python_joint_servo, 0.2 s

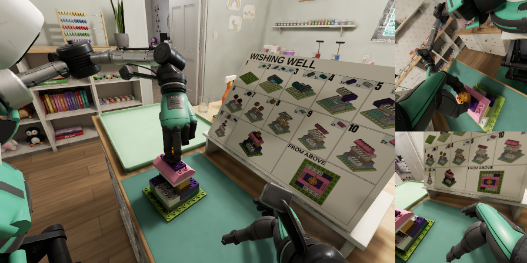R joints 92 108 -84 125 -52 33 -172, 463 -292 63, 0 70 -72, 100 0 0, 96, tips 15 -12 123, 21 106 124, 4 106 125, -13 107 122, -28 104 102. L joints 124 20 -91 94 132 -69 -53, 430 -93 144, 2 -1 -100, 53 85 0, 24, tips 15 -26 125, 23 -64 126, 6 -65 126, -10 -43 56, -22 -42 51. Torso joints 103. Camera 222 -382 393, 63 62 -48, 72 -70 4
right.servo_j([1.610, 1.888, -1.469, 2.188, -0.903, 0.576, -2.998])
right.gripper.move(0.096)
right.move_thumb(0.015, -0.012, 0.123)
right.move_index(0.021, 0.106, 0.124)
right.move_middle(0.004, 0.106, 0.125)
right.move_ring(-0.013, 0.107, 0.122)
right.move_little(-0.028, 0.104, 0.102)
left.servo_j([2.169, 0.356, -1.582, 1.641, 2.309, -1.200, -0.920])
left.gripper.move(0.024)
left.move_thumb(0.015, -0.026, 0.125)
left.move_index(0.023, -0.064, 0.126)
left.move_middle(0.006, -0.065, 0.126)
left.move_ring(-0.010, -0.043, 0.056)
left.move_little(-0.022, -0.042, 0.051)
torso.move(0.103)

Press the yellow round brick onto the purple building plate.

left.servo_j([2.164, 0.356, -1.585, 1.643, 2.304, -1.196, -0.921])
left.gripper.move(0.009)
left.move_thumb(0.017, -0.050, 0.117)
left.move_index(0.022, -0.051, 0.121)
left.move_middle(0.006, -0.054, 0.121)
left.move_little(-0.021, -0.042, 0.051)
